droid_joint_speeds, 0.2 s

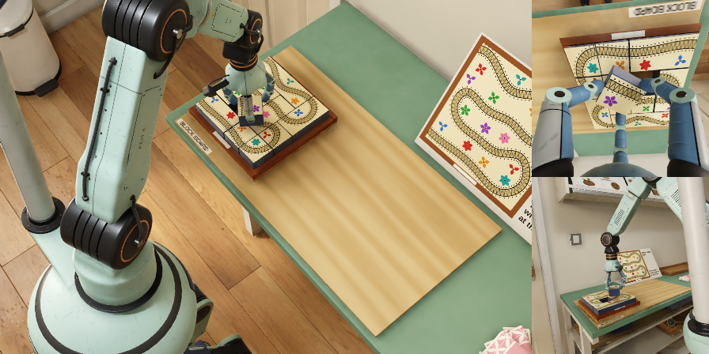R joints -22 21 113 -5 39 -28, 398 170 120, 0 0 -100, 58 82 0, 59, tips 0 -34 146, 33 20 146, -33 20 146. Torso joints 265. Base. Camera -105 -651 1345, 28 45 -85, 78 -62 -7

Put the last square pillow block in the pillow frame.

[-0.09, 0.06, -0.11, 0.03, 0.03, -0.64, 0.69, 0.000, -0.005, 0.000, 0.005, 0.002, 0.004, 0.000, 0.000, 0.000, 0.000, 0.000, 0.000, 0.00]
